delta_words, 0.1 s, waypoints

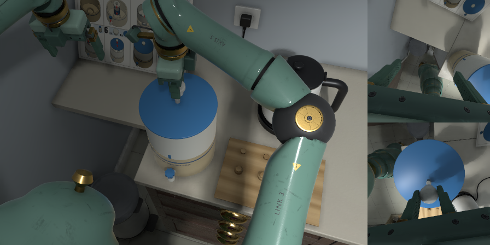R -50 596 444, 0 100 -1, 16 1 99, 34. L -292 573 538, 1 100 8, 99 0 -14, 110. Camera 919, -5 86 50, 100 6 0

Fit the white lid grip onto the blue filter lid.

R down 10 away 2 tipaway 0 close 10 L right 1 tipaway 0
